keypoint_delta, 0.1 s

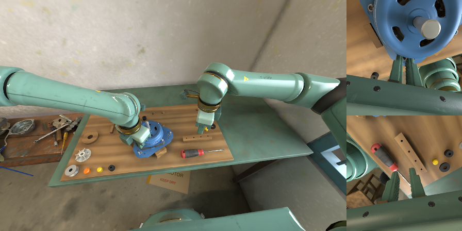R 109 377 263, 0 100 -1, 28 1 96, 20. L -138 431 220, 0 100 0, 88 0 -48, 8. Base. Camera 523, 0 75 66, 100 0 0

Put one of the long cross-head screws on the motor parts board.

R500500500500501500500501500 L500500500492500505506500497 B500500500
